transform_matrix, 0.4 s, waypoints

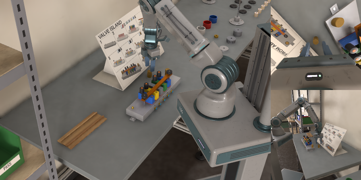R 164 -492 63, 1 0 -100, -16 99 0, 43. Base. Camera 692 1003 1148, -23 -75 -62, -96 29 0
matrix: -0.986 -0.164 0.007 0.164 -0.164 0.986 -0.001 -0.492 -0.007 -0.003 -1.000 0.063; gripper: 0.043
base: 0.000 0.000 0.000

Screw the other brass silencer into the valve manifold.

matrix: -0.985 -0.171 0.001 0.164 -0.171 0.985 -0.004 -0.492 0.000 -0.004 -1.000 0.030
